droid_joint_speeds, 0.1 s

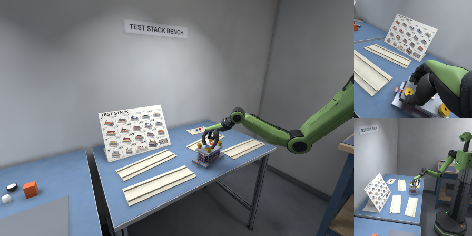R joints 25 5 90 -75 31, 637 -191 133, 14 23 -96, 90 -44 3, 35, tips 15 21 124, 24 72 125, 7 72 126, -10 40 66. Torso joints 790. Base. Camera 539 613 559, 31 -89 -32, -94 -33 1

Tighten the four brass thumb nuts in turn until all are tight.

[0.25, -0.03, -0.31, 0.11, -1.46, 0.63, 0.000, 0.000, 0.000, 0.000, 0.000, 0.000, 0.000, 0.000, 0.000, 0.000, 0.000, 0.000, 0.000, 0.000, 0.000, 0.00]
